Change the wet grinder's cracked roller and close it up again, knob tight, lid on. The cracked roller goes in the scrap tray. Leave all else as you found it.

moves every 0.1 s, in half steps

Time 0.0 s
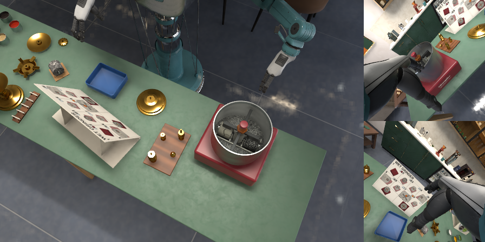C567 R410727440500600500441500419096t515488623i521606624m504606625e379711508 L582765407500600500559500581096t515512623i521394624m504394625e577735489

hold
B500502500
B500507501
B499514502
B499521503
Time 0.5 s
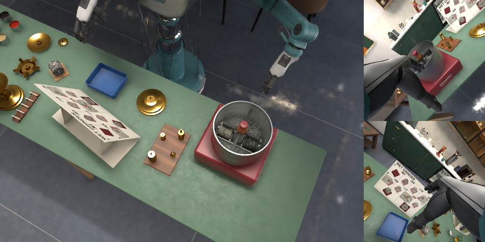C567 R413727438500600500441500419096t515488623i521606624m504606625e382711506 L585765405500600500559500581096t515512623i521394624m504394625e580735488

B499529504
B499535505
B498541505
B498546506
B497552507
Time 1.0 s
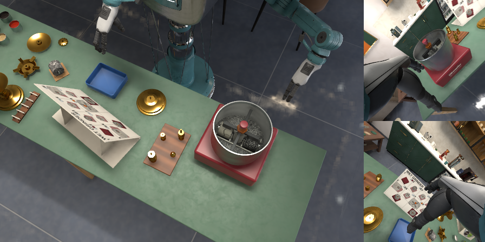C567 R433727425500600500443500418096t515488623i521606624m504606625e399711494 L606765395500600500557500582096t515512623i521394624m504394625e597735479

B497557508
B497561508
B497564509
B497567509
B497569509
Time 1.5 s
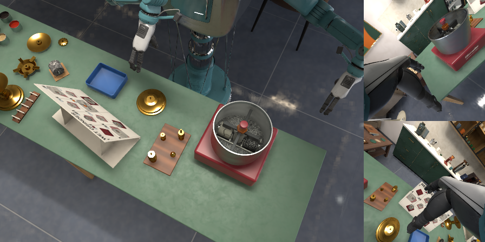C567 R467727405500600500446500416096t515488623i521606624m504606625e429711473 L640765381500600500554500584096t515512623i521394624m504394625e628735464

B496571509
B496572510
B496572510
B497571510
B497570509
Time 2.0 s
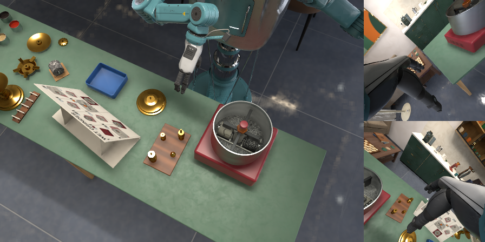C567 R505727383500600500449500414096t515488623i521606624m504606625e465711450 L679765366500600500551500586096t515512623i521394624m504394625e663735449

B497568509
B497565509
B497562509
B497558508
B497553507
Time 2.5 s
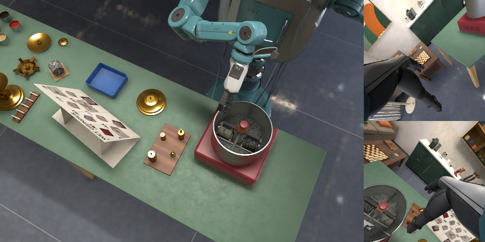C567 R539727366500600500452500413096t515488623i521606624m504606625e497711431 L714765354500600500548500587096t515512623i521394624m504394625e696735436

B498548506
B498543506
B498537505
B498531504
B499524503
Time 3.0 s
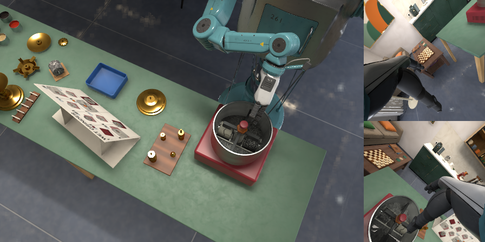C567 R560727356500600500453500412096t515488623i521606624m504606625e518711419 L735766348500600500547500588096t515512623i521394624m504394625e717735429

B500517503
B500510502
hold
hold
R491502504t500501500i500499500m500499500 L484498501t500499500i500501500m500501500
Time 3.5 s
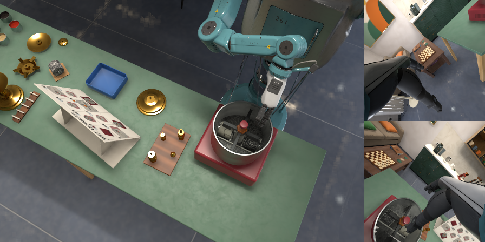C567 R563727354500600500454500411096t515488623i521606624m504606625e523711417 L738765347500600500546500589096t515512623i521394624m504394625e721735427

R484506507500502500500t500506501i500494501m500493500e480494506 L469498500500502500500t500494501i500506501m500507500
R479508512t500511501i500489501m500488500e467488512 L451496502t500489501i500511501m500512500
R472510517500504500500t500514501i500486501m500488500e462486515 L436494506500504500500t500485501i500514501m500512500
R463514521500504500500t500506500i500495500m500490500e455488522 L417494508500506500500t500487500i500512500m500512500
R456518526500506500500t500505500i500496500m500495500e450488527 L403494507t500495500i500502500m500502500
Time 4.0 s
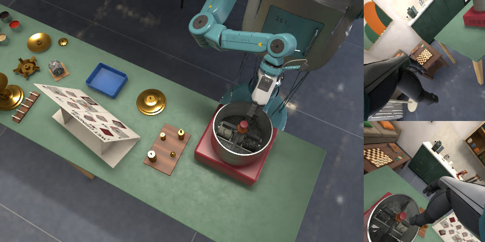C567 R556730358500600500451500413076t515501624i521592626m504592625e515708420 L722764348501600500549500587070t515495624i521411626m504409625e719739431

R454516528500506500500t500504500i500498500m500499500e447486530 L395492506500506502500t500490500i500506500m500505500
R454514528500506500500t500516500i500490500m500496500e449488533 L395490506500506502500t500496500i500502500m500502500
R452516527500506500500t500503500i500499500m500499500e451484533 L395488508500506502500i500504500m500505500
R454516528502506500500t500498500i500501500m500499500e452482535 L395488508500506500500t500497500i500502500m500502500
R454516526502506498500t500493500e457480534 L395488508500506500500t501483498i500511499m500506499
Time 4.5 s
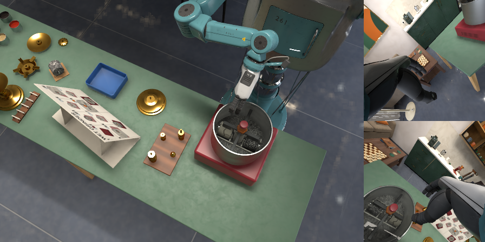C567 R544734366500600500446500416067t515507625i521589626m504589625e502705429 L694761350501600500553500585060t515489624i521415626m504413625e715743433

R454516526500506498500e460492537 L395488508502506502500t500501500i500501500m500502500
R454518526500506500500 L395492508502506502500
R452516525500506500500 L395492506500506502500
R452514525 L397494506500506502500
R452514525500504500500 L396492508500506502500
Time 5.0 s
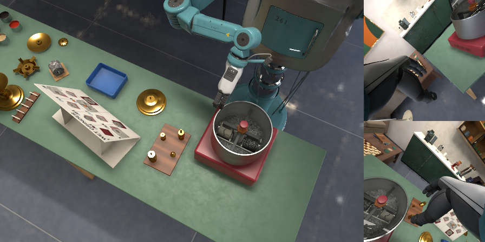C567 R532738372500600500443500418070t515505625i521589626m504589625e492705439 L667759352500600500557500582060t515491624i521416626m504415625e714745426

R452516525500506500500 L397490506500506500500
R452516525502506500500 L397490504500508500500
R452516525502506500500 L395490504500508502500e479502422
R452516525500506500500 L395490504502506502500e466506416
R452518527500506500500 L393492503500506502500e452510411
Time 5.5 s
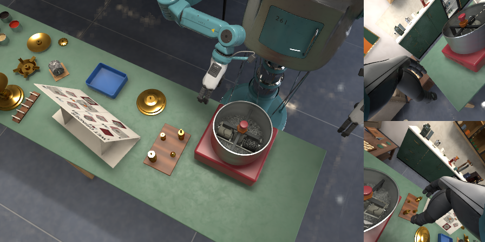C567 R520742379500600500438500421070t515505625i521589626m504589625e486707450 L640757354501600501562499579060t515491624i521416626m504415625e709745407

R452520527500506500500 L395496506500506500500e439514417
R454520526500506500500 L393498507500506502500e423520426
R454520526500506500500 L393498507500506502500e410524437
R456522528500506500500 L395502508500508502500
R455522530500506500500 L396506508500508500500
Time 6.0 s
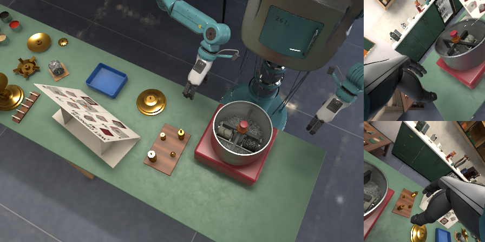C567 R508748386500600500434500425070t515505625i521589626m504589625e481708463 L613757356500600500566500575060t515491624i521416626m504415625e688750389

R456524528500506500500 L396508508500506500500
R456524528500506500500 L396508508500506502500
R458524528500506500500 L397508506500506502500
R457524530500506500500 L395508504500506502500
R458524528500506500500 L393508505500506502500
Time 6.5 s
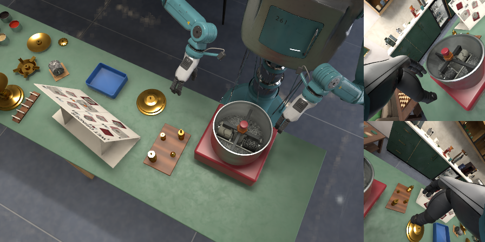C567 R497754394500600500430500428070t515505625i521589626m504589625e479709475 L586759358501600500570500572060t515491624i521416626m504415625e663753383

R460524529500506500500 L393510505500506502500
R460524529500508500500 L395510506500506502500
R462526529500506500500 L399510507500508502500e431474480
R464524526500506500500 L409508506e450460466
R471520521 L424508501500504502500e460456464
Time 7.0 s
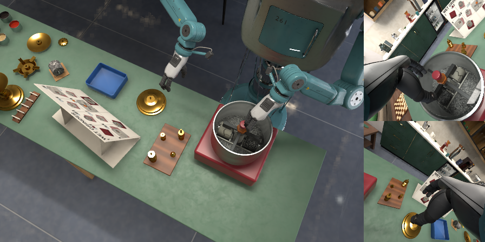C567 R487760401500600500426500432070t515505625i521589626m504589625e478708486 L560761360501600500573499568060t515491624i521416626m504415625e644747378

R479514514500504500500 L443506499500504502500e471464474
R486512511 L461504500e478478486
L480502500
hold
hold
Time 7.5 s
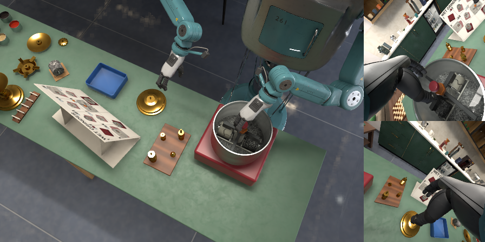C567 R484762403500600500426500433070t515505625i521589626m504589625e478708489 L553762360500600500575500567060t515491624i521416626m504415625e638742375

hold
hold
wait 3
L502500498
R500500502
L500500500
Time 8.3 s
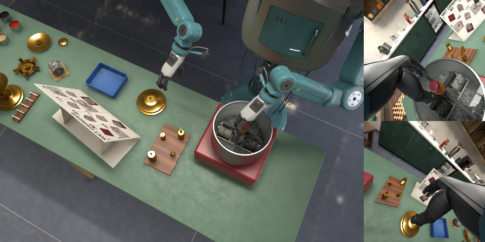C567 R484762403500600500426500433070t515505625i521589626m504589625e478708489 L553762359500600500575500567060t515491624i521416626m504415625e639742375

hold
hold
L500508500
L502516500
L502526500
L502532500
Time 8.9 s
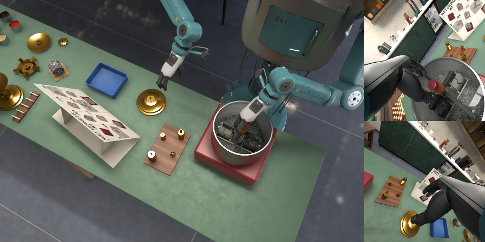C567 R484762403500600500426500433070t515505625i521589626m504589625e478708489 L553765360500600500575500567060t515491624i521416626m504415625e639743376

L502532500
L502526500
L500520500
L500514500
L500508500
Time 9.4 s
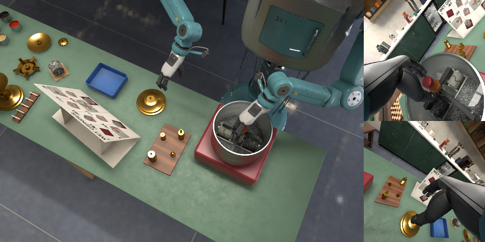C567 R484762403500600500426500433070t515505625i521589626m504589625e478708489 L553771360500600500575500567060t515491624i521416626m504415625e641746377

hold
hold
hold
Lt500495500i500504500m500505500
hold
Li500504500m500505500
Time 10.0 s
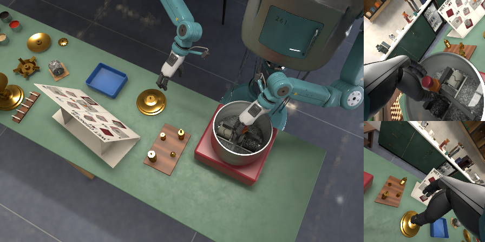C567 R484762403500600500426500433070t515505625i521589626m504589625e478708489 L553771360500600500575500567053t515487624i521419626m504419625e641746378

Lt500496500i500505500m500505500
Lt500496500i500505500m500505500
Lt500496500i500505500m500505500
Lt500496500i500506500m500505500
Lt500496500i500506500m500505500
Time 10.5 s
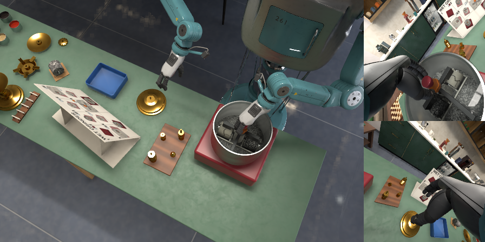C567 R484762403500600500426500433070t515505625i521589626m504589625e478708489 L553771360500600500575500567040t516482624i521427626m504427625e641746378

Lt500496500i500506500m500505500
Lt500496500i500506500m500505500
Lt500496500i500506500m500505500
Lt499496500i500501500m500505500
Lt499495500m500505500
